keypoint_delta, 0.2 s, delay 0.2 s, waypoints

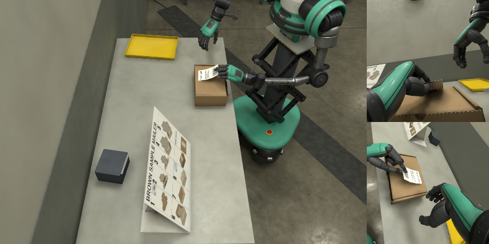R 144 1038 1385, 6 100 6, -71 9 -70, 52, tips 15 13 125, 21 80 125, 4 80 125, -12 81 121, -27 83 109. L 172 1086 1235, -80 41 43, 55 80 26, 0, tips 16 -43 124, 17 -52 125, 6 -46 62, -10 -44 55, -23 -43 50. Base. Camera 1208, 0 77 63, 100 0 0

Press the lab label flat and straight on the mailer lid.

R501500500495501497501499503t500500500i500500500m500500500r500500500l500499500 L505510500t503486495i503522489m500500500r500501501l500500500 B500500500
